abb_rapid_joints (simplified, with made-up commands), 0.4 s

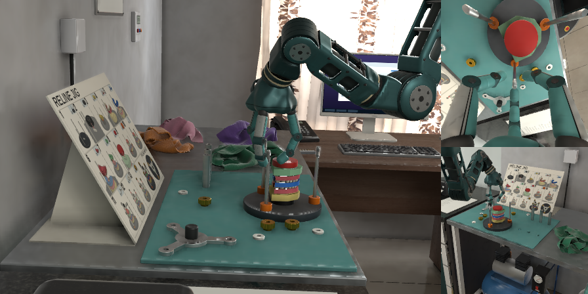R joints -21 14 106 -40 -105 -120, 458 69 137, 0 0 -100, -56 83 0, 34, tips 0 -25 152, 22 12 152, -22 13 152. Torso joints 844. Base. Camera 535 1129 400, 2 -97 -23, -100 -3 3
MoveAbsJ [-20.6,14.2,106.2,-40.2,-104.7,-119.8], v10, fine, tool0;
g_MoveTo 33.7;
Set_thumb [0.0,-25.3,152.4];
Set_index [21.5,12.4,152.0];
Set_middle [-21.9,12.6,152.3];
Set_torso [843.5];
Set_base [0.0,0.0,0.0];

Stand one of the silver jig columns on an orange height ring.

MoveAbsJ [-13.1,19.5,110.8,-36.6,-106.2,-134.8], v200, fine, tool0;
Set_thumb [0.0,-25.5,152.4];
Set_index [22.1,12.9,152.0];
Set_middle [-22.5,13.1,152.6];
Set_base [0.1,0.0,0.0];
